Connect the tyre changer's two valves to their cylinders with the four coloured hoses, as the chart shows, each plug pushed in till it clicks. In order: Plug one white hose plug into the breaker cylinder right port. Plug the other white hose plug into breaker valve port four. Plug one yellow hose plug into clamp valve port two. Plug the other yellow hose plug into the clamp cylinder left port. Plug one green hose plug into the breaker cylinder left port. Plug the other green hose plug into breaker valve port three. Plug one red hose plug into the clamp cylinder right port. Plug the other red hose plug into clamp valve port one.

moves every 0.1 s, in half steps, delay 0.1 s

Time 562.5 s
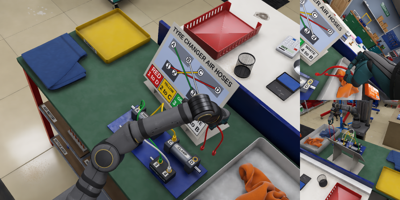C553 R567752407502600496586500552000t515530591i516545592m506538553e479741373

hold
hold
hold
hold
hold
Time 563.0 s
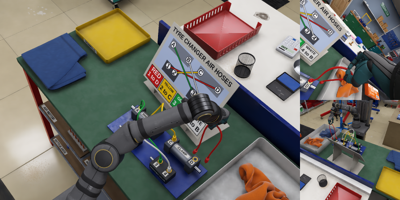C553 R567752407502600496586500552000t515530591i516545592m506538553e479741373

hold
hold
hold
hold
hold
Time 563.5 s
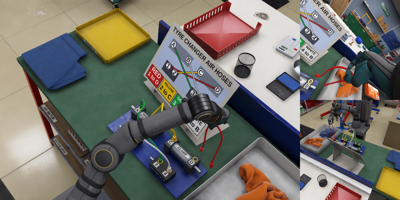C553 R567752407502600496586500552000t515530591i516545592m506538553e479741373

hold
hold
hold
hold
hold
